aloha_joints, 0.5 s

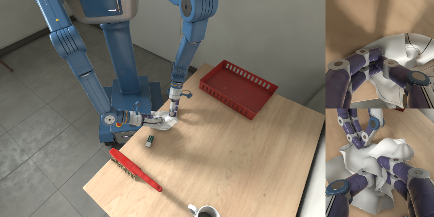R joints 76 -21 54 95 -56 -95, 493 180 44, -5 91 -41, 86 25 44, 0, tips 0 -7 146, 12 4 147, -12 5 147. L joints 97 21 113 153 -43 -21, 447 260 16, 46 -20 -86, 79 -35 50, 0, tips 0 1 144, 12 -4 146, -12 -5 146. Torso joints 689. Camera 996 153 799, -60 6 -80, 13 99 -2
[1.696, 0.364, 1.968, 2.663, -0.749, -0.360, 0.00, 0.000, 0.001, 0.144, 0.012, -0.004, 0.146, -0.012, -0.005, 0.146, 1.331, -0.370, 0.944, 1.655, -0.976, -1.662, 0.00, 0.000, -0.007, 0.146, 0.012, 0.004, 0.147, -0.012, 0.005, 0.147, 0.689]

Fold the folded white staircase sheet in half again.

[1.694, 0.363, 1.966, 2.662, -0.749, -0.359, 0.00, 0.000, -0.007, 0.140, 0.012, 0.002, 0.143, -0.012, 0.001, 0.143, 1.421, -0.374, 1.020, 1.722, -1.001, -1.427, 0.00, 0.000, 0.010, 0.137, 0.012, -0.010, 0.141, -0.012, -0.007, 0.141, 0.689]
